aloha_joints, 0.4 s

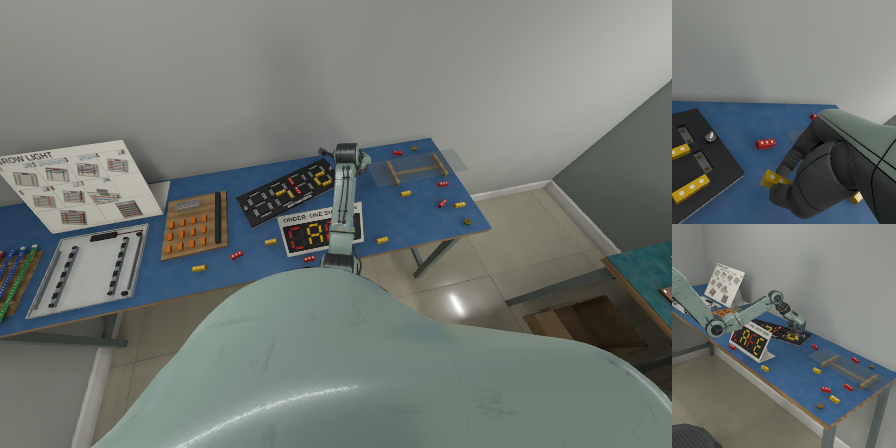R joints 20 27 90 -11 -81 29, 707 -249 106, 11 8 -99, 66 -75 1, 0, tips 19 42 149, 22 71 150, 8 53 81, -13 50 72. Torso joints 635. Base. Camera 95 -18 799, 50 -14 -86, -26 -96 0
[0.355, 0.478, 1.573, -0.199, -1.413, 0.511, 0.00, 0.019, 0.042, 0.149, 0.022, 0.071, 0.150, 0.008, 0.053, 0.081, -0.013, 0.050, 0.072, 0.635, 0.000, 0.000, 0.000]

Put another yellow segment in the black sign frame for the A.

[0.142, 0.526, 1.486, -0.420, -1.486, 0.865, 0.00, 0.020, 0.048, 0.148, 0.022, 0.066, 0.149, 0.008, 0.054, 0.080, -0.013, 0.050, 0.071, 0.635, 0.000, 0.000, 0.000]
